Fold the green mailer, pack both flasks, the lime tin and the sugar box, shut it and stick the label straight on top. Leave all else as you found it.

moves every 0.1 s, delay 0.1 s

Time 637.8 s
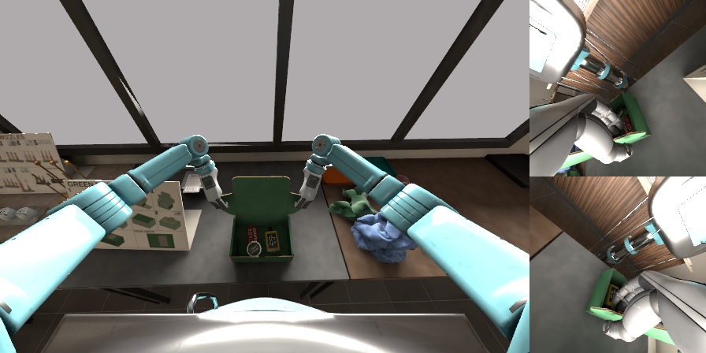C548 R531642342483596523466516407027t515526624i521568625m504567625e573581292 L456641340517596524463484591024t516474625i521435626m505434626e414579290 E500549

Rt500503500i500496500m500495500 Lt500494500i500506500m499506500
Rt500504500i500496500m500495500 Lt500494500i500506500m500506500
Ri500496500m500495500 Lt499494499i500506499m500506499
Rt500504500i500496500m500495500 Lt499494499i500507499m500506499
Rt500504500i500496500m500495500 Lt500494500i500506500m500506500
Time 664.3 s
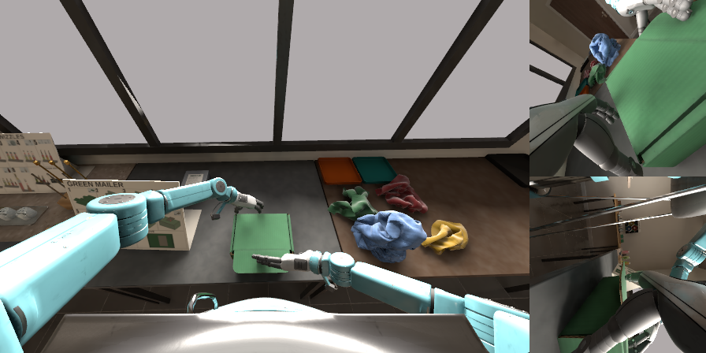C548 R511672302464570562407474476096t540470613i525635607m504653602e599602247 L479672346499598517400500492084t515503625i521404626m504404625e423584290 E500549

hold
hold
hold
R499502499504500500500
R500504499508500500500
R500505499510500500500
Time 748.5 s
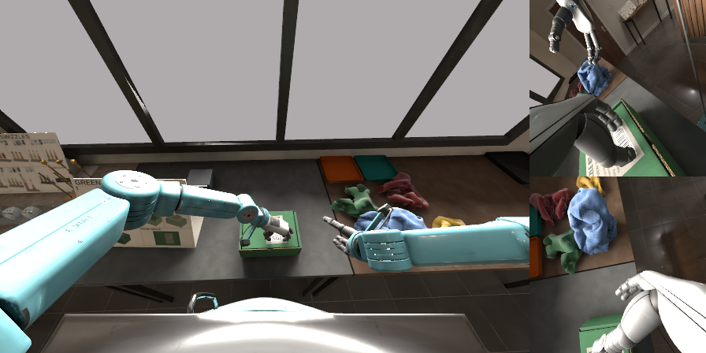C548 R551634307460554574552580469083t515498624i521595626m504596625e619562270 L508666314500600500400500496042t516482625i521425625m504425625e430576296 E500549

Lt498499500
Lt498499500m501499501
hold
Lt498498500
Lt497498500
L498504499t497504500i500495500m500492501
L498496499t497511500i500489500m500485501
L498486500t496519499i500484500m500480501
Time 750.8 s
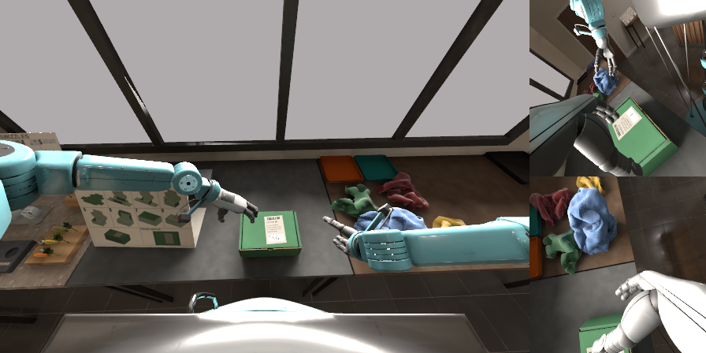C548 R550634307460554574551580469083t515498624i521595626m504596625e619562270 L474634316500600500400500496084t514503624i521405625m504404625e393552290 E500549

hold
hold
hold
hold
hold
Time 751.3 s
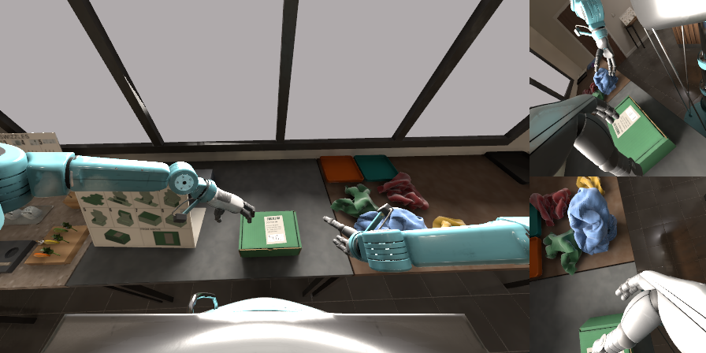C548 R550634307460554574551580469083t515498624i521595626m504596625e618562270 L472633316500600500400500496084t514503624i521405625m504404625e392552289 E500549

hold
hold
hold
hold
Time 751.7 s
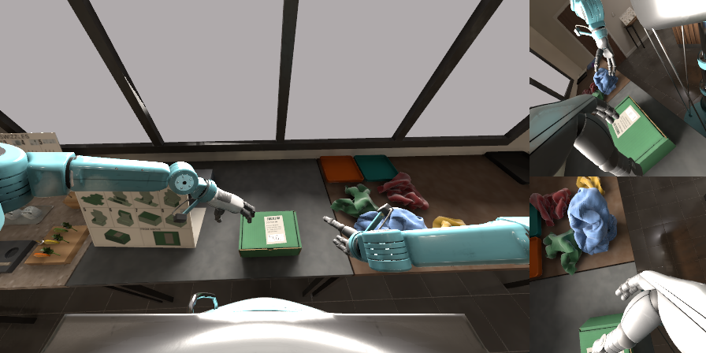C548 R550634307460554574551580469083t515498624i521595626m504596625e618562270 L472633316500600500400500496084t514503624i521405625m504404625e392552289 E500549

hold
hold
hold
hold
hold
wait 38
done
